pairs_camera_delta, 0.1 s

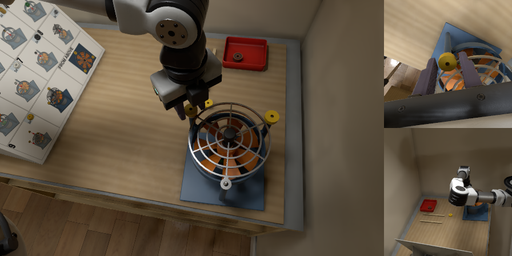R -2 -40 484, 6 44 89, 86 -48 17, 35. Base. Camera 605, -6 -44 -90

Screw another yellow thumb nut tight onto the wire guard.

position x=+0 y=+0 z=+0 rotation rx=-1.2 ry=-8.4 rz=-17.0 grip=-35 | base forward=+0 left=+0 turn_left=+0.0
